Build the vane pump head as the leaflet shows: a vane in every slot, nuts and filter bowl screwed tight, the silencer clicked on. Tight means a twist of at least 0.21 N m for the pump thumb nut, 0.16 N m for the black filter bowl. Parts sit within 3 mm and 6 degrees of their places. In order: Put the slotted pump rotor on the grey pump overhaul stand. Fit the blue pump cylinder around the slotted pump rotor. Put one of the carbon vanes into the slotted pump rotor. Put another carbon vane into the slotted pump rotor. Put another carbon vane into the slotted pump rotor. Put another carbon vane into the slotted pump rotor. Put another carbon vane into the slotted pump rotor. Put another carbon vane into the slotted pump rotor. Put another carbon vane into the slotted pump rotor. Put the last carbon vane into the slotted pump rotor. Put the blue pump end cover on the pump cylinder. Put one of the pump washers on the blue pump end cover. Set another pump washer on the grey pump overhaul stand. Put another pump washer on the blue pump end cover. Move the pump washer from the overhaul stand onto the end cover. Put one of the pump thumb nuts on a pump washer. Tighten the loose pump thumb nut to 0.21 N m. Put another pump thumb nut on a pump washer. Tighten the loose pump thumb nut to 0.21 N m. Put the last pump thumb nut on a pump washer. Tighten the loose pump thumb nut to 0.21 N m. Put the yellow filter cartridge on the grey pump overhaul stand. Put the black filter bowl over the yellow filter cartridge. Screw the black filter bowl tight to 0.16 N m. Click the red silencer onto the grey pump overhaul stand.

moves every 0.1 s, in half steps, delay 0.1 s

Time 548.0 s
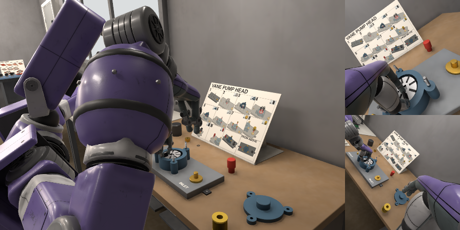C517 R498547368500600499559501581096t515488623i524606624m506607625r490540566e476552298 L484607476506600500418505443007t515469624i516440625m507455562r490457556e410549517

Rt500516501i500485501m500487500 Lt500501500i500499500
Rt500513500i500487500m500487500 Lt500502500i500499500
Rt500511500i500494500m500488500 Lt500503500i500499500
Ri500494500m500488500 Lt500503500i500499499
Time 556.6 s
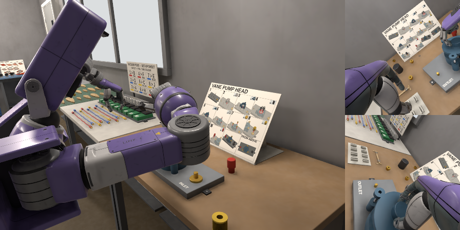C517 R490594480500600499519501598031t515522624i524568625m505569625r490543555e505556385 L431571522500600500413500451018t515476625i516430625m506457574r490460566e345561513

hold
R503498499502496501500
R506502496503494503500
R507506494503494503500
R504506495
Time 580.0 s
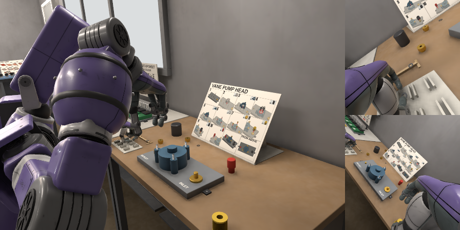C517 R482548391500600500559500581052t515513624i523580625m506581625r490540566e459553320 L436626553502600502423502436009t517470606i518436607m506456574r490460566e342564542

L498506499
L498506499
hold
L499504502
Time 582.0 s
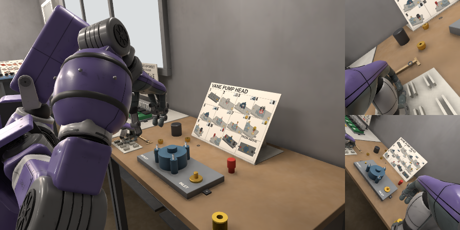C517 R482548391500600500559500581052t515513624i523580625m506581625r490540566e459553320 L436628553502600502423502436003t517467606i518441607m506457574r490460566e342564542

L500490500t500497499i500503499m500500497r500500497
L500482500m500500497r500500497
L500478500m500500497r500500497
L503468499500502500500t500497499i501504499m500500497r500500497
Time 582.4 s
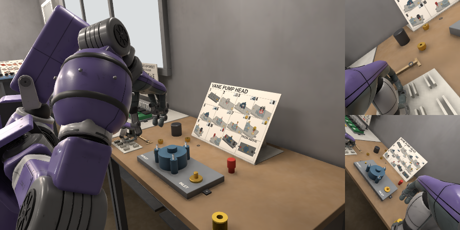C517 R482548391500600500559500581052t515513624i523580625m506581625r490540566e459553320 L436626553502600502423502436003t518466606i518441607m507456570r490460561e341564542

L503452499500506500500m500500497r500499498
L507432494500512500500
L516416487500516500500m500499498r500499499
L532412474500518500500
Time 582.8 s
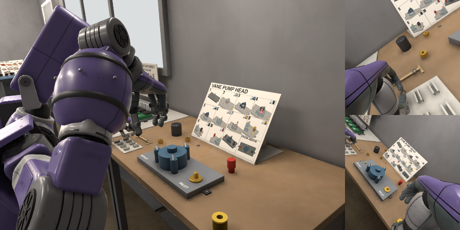C517 R482548391500600500559500581052t515513624i523580625m506581625r490540566e459553320 L437614552502600502419503441003t518466606i519441608m507456566r490459559e341562542

L548418461500520500500
L562434448500520500500
Re498500499 L569456435499520502500e573480517
L574476429499520502500
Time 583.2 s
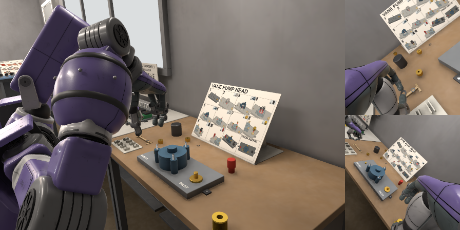C517 R482548391500600500559500581052t515513624i523580625m506581625r490540566e459553320 L448599543502600501412503453003t518467606i519441608m507455566r490459558e353559545

L577492428500520500500
L580502427498520499500
L581502427498520499500
L581500427501520498500e594492493
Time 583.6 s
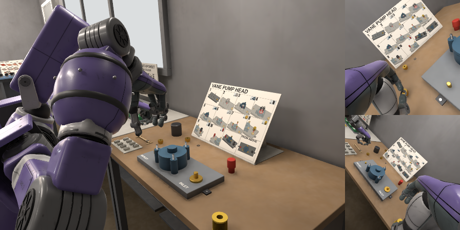C517 R482548391500600500559500581052t515513624i523580625m506581625r490540566e459553320 L464597528502600500406502467003t518467606i519441608m507455566r490459558e372557546

L582502426501520498500e592486486
L583504424501520498500
L584504422500520500500
L581504423500520500500
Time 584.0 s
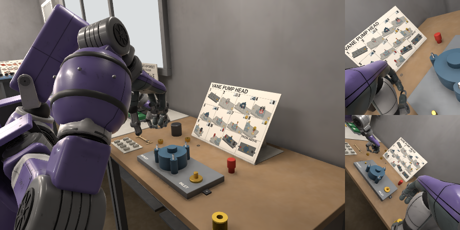C517 R482548391500600500559500581052t515513624i523580625m506581625r490540566e459553320 L482597512502600501402502481003t518467606i519441608m507455566r490459558e392555541

L579496422499520497500e589496461
L573498426499520497500e582494458
L571502432501518498500e574498457
L559512446501514498500
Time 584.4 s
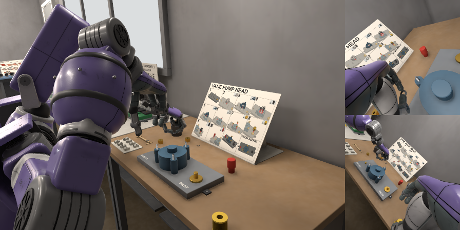C517 R482548391500600500559500581052t515513624i523580625m506581625r490540566e459553320 L498597496502600500400502496003t518467606i519441608m507455566r490459558e410555533

L540524465501510498500
L519526484498506499500
hold
hold
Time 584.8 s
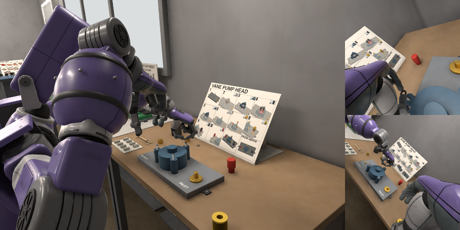C517 R482548391500600500559500581052t515513624i523580625m506581625r490540566e459553320 L505602489502600500400502502003t518467606i519441608m507455566r490459558e415557529

L499500502501500498500
hold
hold
L500508504497500501500
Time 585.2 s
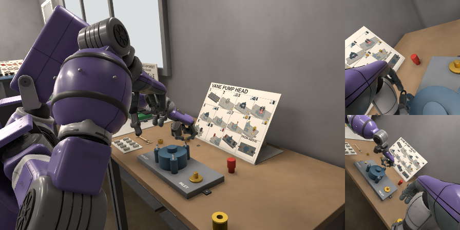C517 R482548391500600500559500581052t515513624i523580625m506581625r490540566e459553320 L505602489503600500400503502003t518467606i519441608m507455566r490459558e415557529

L499514508496500500500
L499514508
L500508504
hold
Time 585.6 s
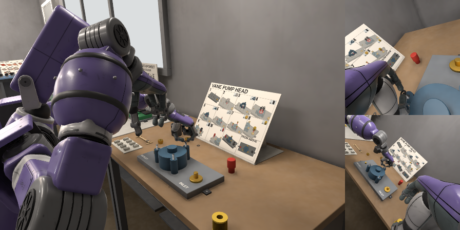C517 R482548391500600500559500581052t515513624i523580625m506581625r490540566e459553320 L505604491502600498400503502003t518467606i519441608m507455566r490459558e414559530

L499502502
hold
L501502503
L502502501t500498499i500503498r500499500
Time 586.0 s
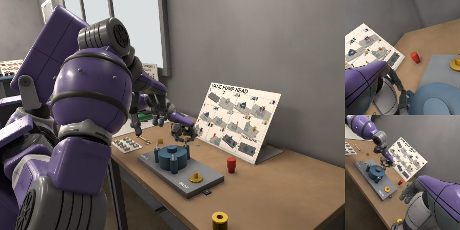C517 R482548391500600500559500581052t515513624i523580625m506581625r490540566e459553320 L505604491503600498400503502003t518466606i519441608m507455566r490459558e414559530

Lm500501501r500500501
Lm500501502
L498502499
hold
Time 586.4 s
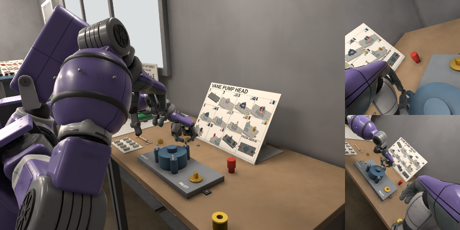C517 R482548391500600500559500581052t515513624i523580625m506581625r490540566e459553320 L505604491502600498400503502002t518467606i518442608m507456567r490459559e414560530

hold
L499502502
hold
L499504502
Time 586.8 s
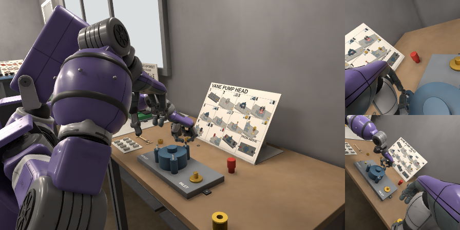C517 R482548391500600500559500581052t515513624i523580625m506581625r490540566e459553320 L505605491502600498400503502002t518466606i518442608m507456567r490459559e414560530

L500504500
hold
L500502500
hold
hold
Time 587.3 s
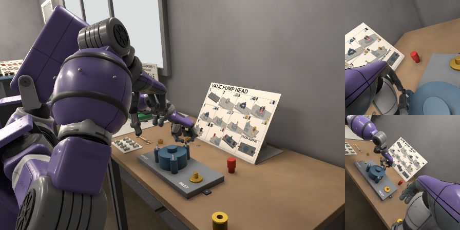C517 R482548391500600500559500581052t515513624i523580625m506581625r490540566e459553320 L505605491503600498400503502002t518466606i518442607m507456567r490459559e414560530

L500494500
L502486501
L502486501
hold
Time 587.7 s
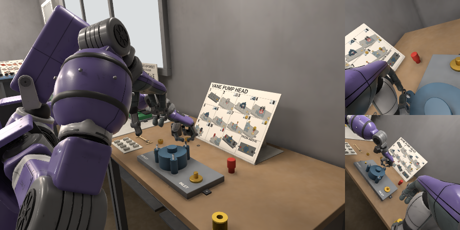C517 R482548391500600500559500581052t515513624i523580625m506581625r490540566e459553320 L505603491502600498400502502002t518466606i518442607m507456567r490459559e414559530

Lr500500501
hold
L500498500502500501500
L499498497515500500500
L500498496530500499500
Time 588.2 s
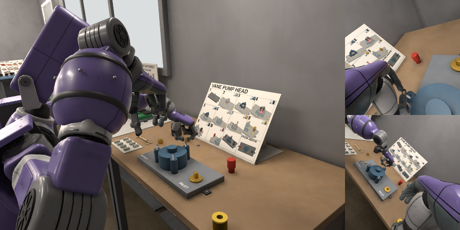C517 R482548391500600500559500581052t515513624i523580625m506581625r490540566e459553320 L505603491502600502400502502002t518466606i518442607m507456567r490459560e415558529

L499498493539500499500e524468478
L500498494541500500500
L500500496541500500500
L500502496537500500500
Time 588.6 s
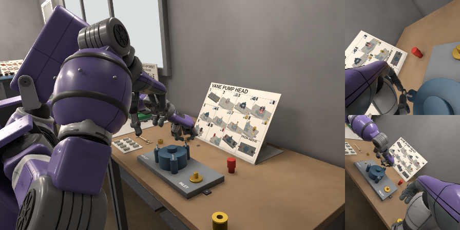C517 R482548391500600500559500581052t515513624i523580625m506581625r490540566e459553320 L505603491503595530400502503002t518466606i518442607m507456567r490459560e420553524

L501502498522500498500
L500504500509500499500
hold
L499504502
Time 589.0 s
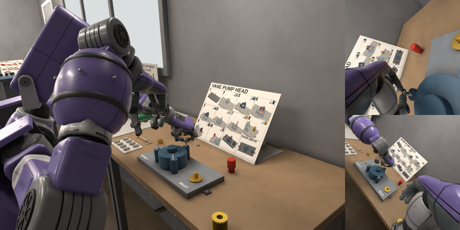C517 R482548391500600500559500581052t515513624i523580625m506581625r490540566e459553320 L505603492503592540400502503002t518466606i518442607m507456567r490459560e422552522

hold
L502502501
L501502498
hold
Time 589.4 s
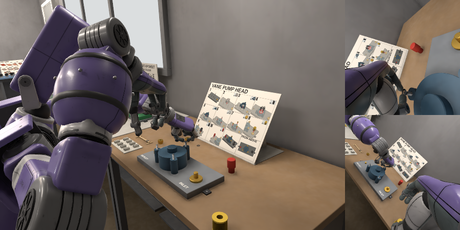C517 R482548391500600500559500581052t515513624i523580625m506581625r490540566e459553320 L505603491503592540400502503002t518466606i518442607m507456567r490459560e422552522

L498502499
L498502499
hold
L497500501
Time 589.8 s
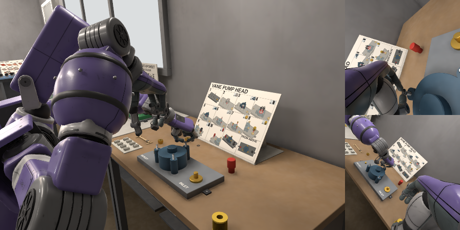C517 R482548391500600500559500581052t515513624i523580625m506581625r490540566e459553320 L505604491503592540400502503002t518466606i518442607m507456567r490459560e422552522

hold
hold
Lt500499500m500500501
L498502499
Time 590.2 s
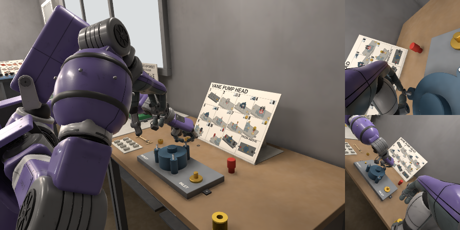C517 R482548391500600500559500581052t515513624i523580625m506581625r490540566e459553320 L505604491503592540400502503002t518466606i518441608m507456568r490459560e422552522

hold
Lt500498499i501504498m500499499r500500499
Lm500499498
Lr500499498
